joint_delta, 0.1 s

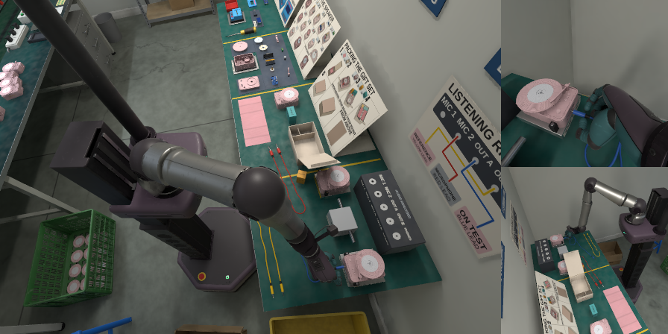R joints 26 72 9 98 30 -41 29, 585 -210 49, 52 12 -85, 22 -98 0, 7, tips 17 31 107, 18 63 108, 7 43 74, -10 40 66, -22 39 59. Torso joints 881. Base. Camera 402 -338 997, -12 49 -87, 99 4 -11

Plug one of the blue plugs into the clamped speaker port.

R494493489503510518480500t500500500i500500500m500500500r500500500l500500500 B500500500
